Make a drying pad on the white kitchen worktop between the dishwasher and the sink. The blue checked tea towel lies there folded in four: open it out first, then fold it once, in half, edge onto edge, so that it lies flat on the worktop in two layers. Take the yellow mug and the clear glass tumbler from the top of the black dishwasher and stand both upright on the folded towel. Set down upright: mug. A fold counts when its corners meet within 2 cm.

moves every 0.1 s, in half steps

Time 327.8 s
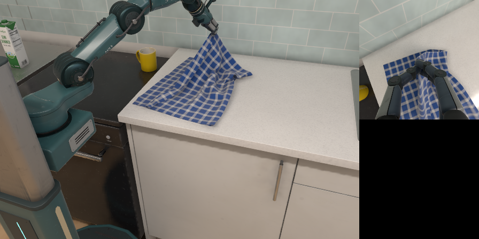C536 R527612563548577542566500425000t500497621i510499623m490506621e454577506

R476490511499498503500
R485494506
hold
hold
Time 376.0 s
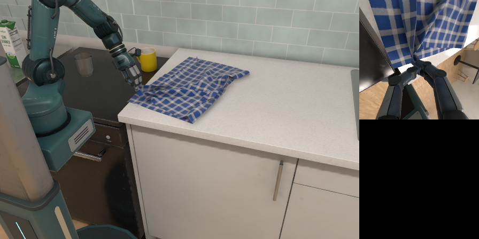C536 R454642510543585470570448452000t500497622i510500623m490501623e403552496

R481530496480494469500
R483532500480496469500
R484532502482496470500
R486530503486496473500
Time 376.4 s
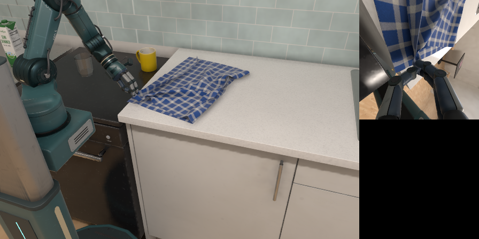C536 R451648510559571462560430462000t500497622i510500623m490501623e401558506

R492518501492498484500
hold
R501498497499500498500
hold
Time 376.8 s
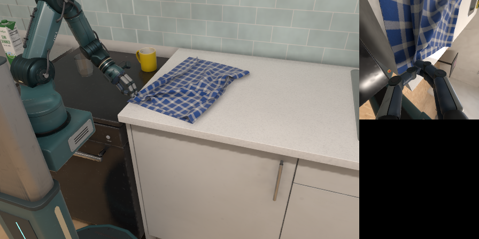C536 R450650510565564459555424466000t500497622i510500623m490501623e400562511

hold
R513480495504500505500
R529460491505500509500
R541444489509500512500
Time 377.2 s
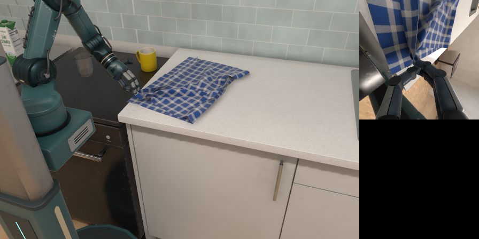C536 R453645509562568461558427464000t500497622i510500623m490501623e400558507

R547434488509500513500
R551428489508500514500
R553428493507500512500
R552428495509500512500
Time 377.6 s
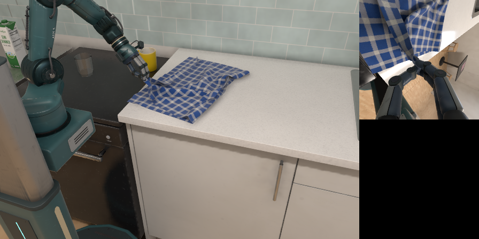C536 R464630508555576466565435459000t500497622i510500623m490501623e401552495

R552428495509500512500
R550430496506500510500
R548434497504500511500
R539446496503500507500
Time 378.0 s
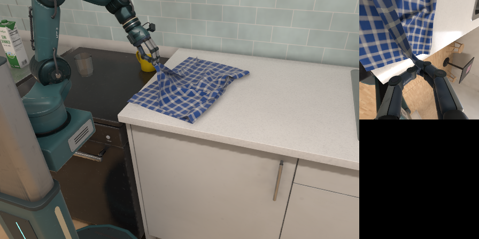C536 R474615508548582470570443456000t500497622i510500623m490501623e404550490

R529460497504500505500
R516478498
hold
hold
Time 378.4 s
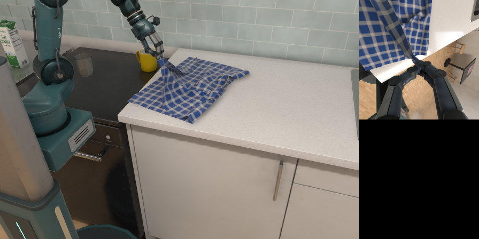C536 R476611508547583471570445456000t500497622i510500623m490501623e406550490

hold
hold
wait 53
R485518495499498496500
R472540494495498491500
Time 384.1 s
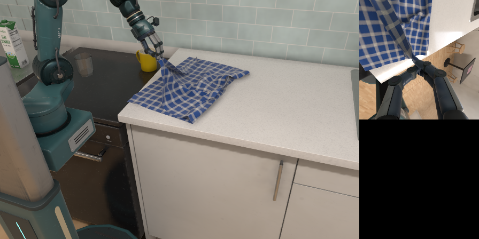C536 R475613508548583470570444456000t500497622i510500623m490501623e405550490

R462550495494500490500
R460552496494500490500
R456552498494500490500
R456552498494500490500
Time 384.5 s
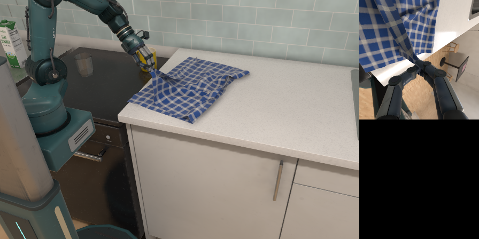C536 R468623507554578467566437459000t500497622i510500623m490501623e401551492

R457550499494500490500
R456550502495500491500
R458552501495500491500
R460554502495500491500
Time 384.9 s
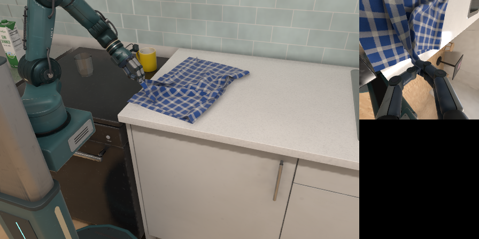C536 R457635508560571463560429463000t500497622i510500623m490501623e399553498

R463556504495500491500
R465554505495500491500
R472548506497500493500
R480540503498500494500
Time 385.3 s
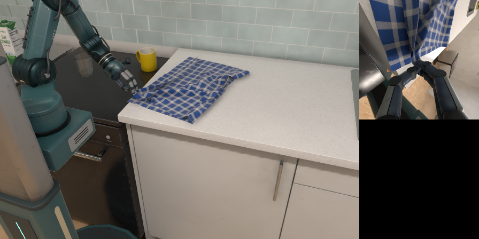C536 R450646509565565460556424466000t500497622i510500623m490501623e399559508

R489524500
hold
hold
hold
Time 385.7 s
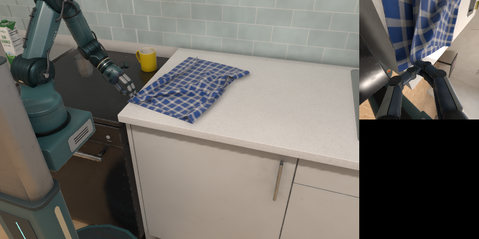C536 R448650510565564460555423466000t500497622i510500623m490501623e399561510

hold
hold
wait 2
R496506501
R491512505499502498500
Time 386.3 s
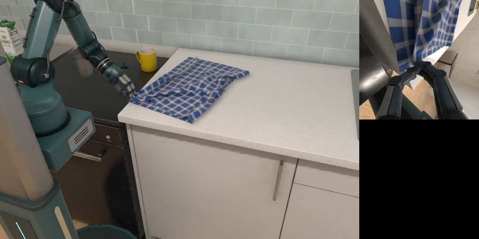C536 R448650510565564460555423466000t500497622i510500623m490501623e399562511

R490514506
R489512504
R494508500
hold
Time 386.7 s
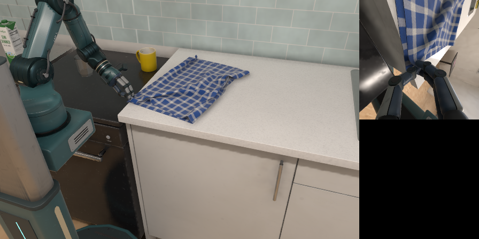C536 R446653511565564459554423466000t500497622i510500623m490501623e399564514

R501500497501500502500
R501498497
hold
R501496497
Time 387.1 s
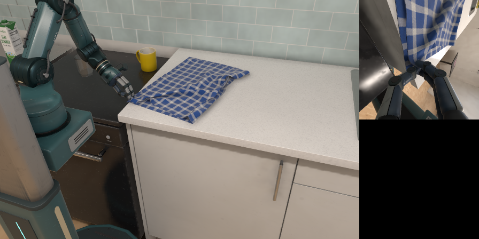C536 R446653511565564459555423466000t500497622i510500623m490501623e399564513

R503480497503500501500
R505460496503500503500
R509450495504500505500
R510448494502500506500
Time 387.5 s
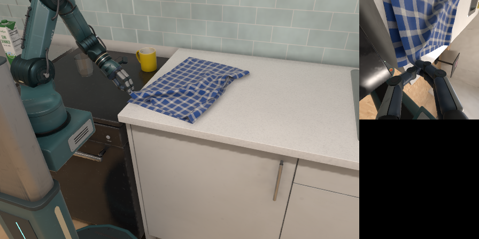C536 R447644511563567461557426464000t500497622i510500623m490501623e397558507

R512446493502500506500
R514446492504500505500
R513452491504500505500
R512460491501500504500
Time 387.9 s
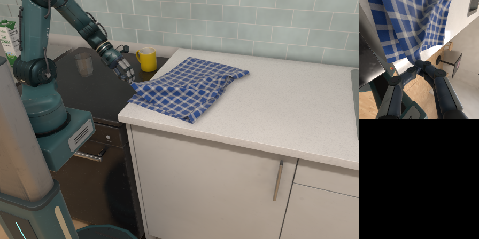C536 R449634510561570463560429463000t500497622i510500623m490501623e394553498

R509474495501500502500
hold
hold
hold
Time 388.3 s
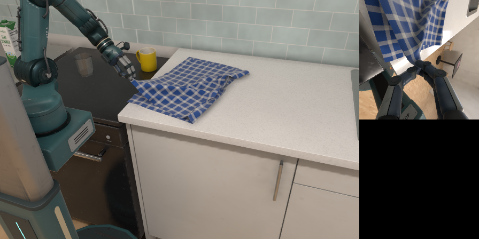C536 R450632510560571463560429463000t500497622i510500623m490501623e394552496

hold
R496520500499500496500
R491542504496500495500
R490552506496500495500
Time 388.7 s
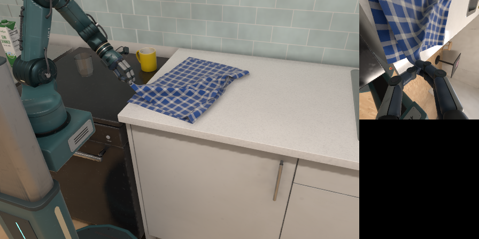C536 R449636510561569462559428464000t500497622i510500623m490501623e395554500

R491554505498500494500
R491554504498500494500
R492550501498500494500
R494542500499500496500
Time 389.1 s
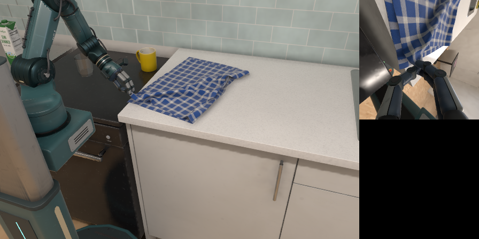C536 R447649512564565460555424465000t500497622i510500623m490501623e398560510

R496534500499500496500
R498518501
R500506500500500500500
R501500497
